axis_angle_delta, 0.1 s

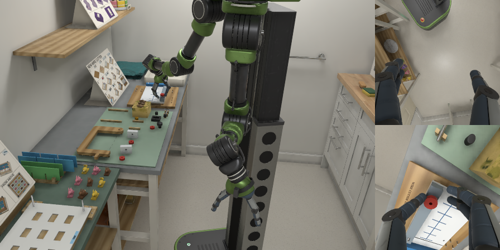R 233 -744 86, 0 0 -100, 94 33 0, 40, tips 0 -31 146, 12 26 146, -12 26 147. L 137 485 169, 0 -6 -100, -78 62 -3, 126, tips 0 75 145, 12 -74 147, -12 -74 147. Base. Camera 482 1324 949, -18 -87 -46, -98 19 3

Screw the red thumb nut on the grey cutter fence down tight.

right position: 1.4 1.3 0.0; rotation: 0.06 -0.07 1.00 3.0; gripper: 3.6; thumb: 0.0 0.4 0.0; index: 0.0 0.0 0.0; middle: 0.0 0.0 0.0
left position: 0.0 0.1 0.0
base: 0.0 0.0 0.0
